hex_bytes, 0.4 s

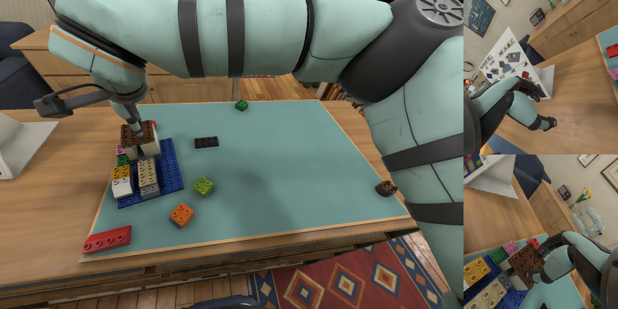R -187 243 269, 0 100 0, -55 0 84, 36, tips 13 15 104, 18 63 105, 3 64 105. L -349 191 137, 0 100 0, 74 0 -67, 44, tips 12 -11 104, 18 -67 105, 3 -67 105. Base. Head -9 32. Camera 343, 4 77 63, 100 -6 0

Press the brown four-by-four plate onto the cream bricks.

80480183F8008008008DB800800800800800800800800800800800800800800800738800800800800800800800800800800800800800800
